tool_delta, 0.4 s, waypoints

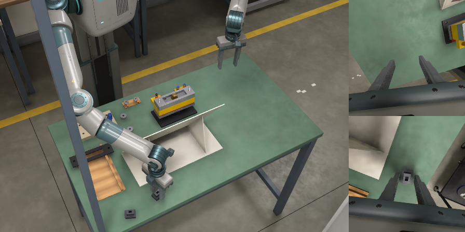R -40 1477 824, 0 100 0, 71 0 -71, 42. L 279 1319 1428, -1 100 0, -96 -1 -29, 68. Base. Camera 1506, 1 77 64, 100 -2 0

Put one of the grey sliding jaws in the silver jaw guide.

R500500500500500500458 L500500500
